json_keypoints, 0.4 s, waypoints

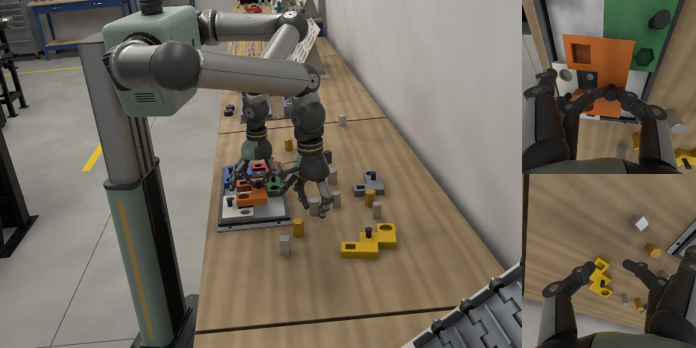R 534 -348 154, 0 1 -100, -72 69 0, 40, tips 0 -30 145, 23 102 129, 0 28 146, -23 99 133. L 326 -66 76, -8 -1 -100, 97 24 -8, 8, tips 0 16 143, 23 -80 145, 0 -9 145, -23 -77 145. Base. Camera 694 -1444 772, -23 88 -42, 97 21 -9
{"right": {"points": [534.1, -348.7, 273.5, 555.9, -368.9, 153.4, 512.7, -327.3, 153.6], "thumb": [0.0, -29.6, 144.5], "index": [23.0, 102.4, 129.3], "middle": [0.0, 28.2, 146.1], "ring": [-23.0, 98.6, 132.7]}, "left": {"points": [335.2, -65.2, 195.4, 339.5, -63.0, 74.7, 312.4, -69.7, 76.9], "thumb": [0.0, 16.5, 143.4], "index": [23.0, -79.8, 144.7], "middle": [0.0, -9.2, 144.8], "ring": [-23.0, -77.2, 145.0]}, "base": [0.0, 0.0, 0.000]}

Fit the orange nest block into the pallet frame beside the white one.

{"right": {"points": [534.1, -348.6, 273.6, 555.9, -368.9, 153.5, 512.7, -327.2, 153.6], "thumb": [0.0, -29.4, 144.5], "index": [23.0, 101.8, 129.7], "middle": [0.0, 27.9, 146.1], "ring": [-23.0, 102.7, 128.7]}, "left": {"points": [336.4, -64.0, 192.9, 336.9, -63.7, 72.5, 317.5, -68.5, 74.1], "thumb": [0.0, -5.9, 132.7], "index": [23.0, -80.3, 144.4], "middle": [0.0, 21.3, 126.3], "ring": [-23.0, -77.2, 144.9]}, "base": [-0.1, -0.1, 0.000]}
